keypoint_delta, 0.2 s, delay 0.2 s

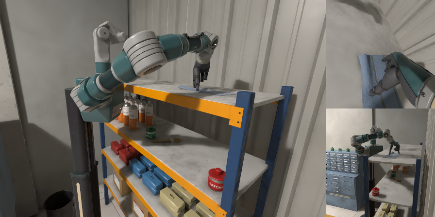R 168 76 775, 0 100 1, 9 -1 100, 70, tips 15 -12 123, 15 103 124, 6 43 75, -10 40 66, -22 39 60. Camera 1490, 1 24 97, 100 -3 0

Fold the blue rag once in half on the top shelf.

R501502505499499495500500504t500500500i500507497m500500500r500500500l500500500
